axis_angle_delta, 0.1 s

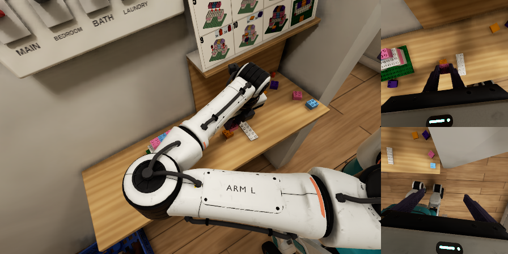R 299 -197 281, 0 0 -100, 0 -100 0, 128. L 412 242 90, 25 -1 -97, 0 -100 1, 31. Base. Camera 81 463 652, 56 -13 -82, -39 -91 -13

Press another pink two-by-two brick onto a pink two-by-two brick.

right position: 0.0 0.0 0.0; rotation: -1.00 -0.04 -0.07 0.1
left position: 1.9 5.5 1.3; rotation: -0.03 -0.02 1.00 2.3; gripper: 2.1
base: 0.0 0.0 0.0
